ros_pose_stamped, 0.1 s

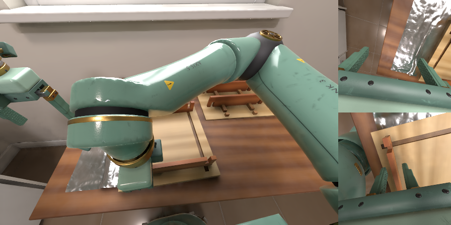R 330 30 70, 0 0 -100, 100 -3 0, 34. L 474 270 146, 0 0 -100, -4 -100 0, 110. Base. Head -10 50. Camera 246 -13 375, 63 -11 -77, -17 -99 0
right_pose: {position: {x: 0.3304, y: 0.0303, z: 0.0695}, orientation: {x: 0.716, y: 0.698, z: -0.001, w: 0.001}}
right_gripper: {position: 0.0337}
left_pose: {position: {x: 0.4740, y: 0.2697, z: 0.1460}, orientation: {x: 1.000, y: -0.018, z: 0.000, w: 0.001}}
left_gripper: {position: 0.1100}
base: {forward: 0.0000, left: 0.0000, turn_left: 0.000}
head: {pan: -0.173, tilt: 0.873}

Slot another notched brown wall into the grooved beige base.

right_pose: {position: {x: 0.3462, y: 0.0129, z: 0.1008}, orientation: {x: 0.718, y: 0.696, z: -0.002, w: 0.002}}
left_pose: {position: {x: 0.4738, y: 0.2697, z: 0.1461}, orientation: {x: 1.000, y: -0.018, z: 0.000, w: 0.001}}
base: {forward: 0.0001, left: 0.0000, turn_left: 0.000}
head: {pan: -0.170, tilt: 0.873}
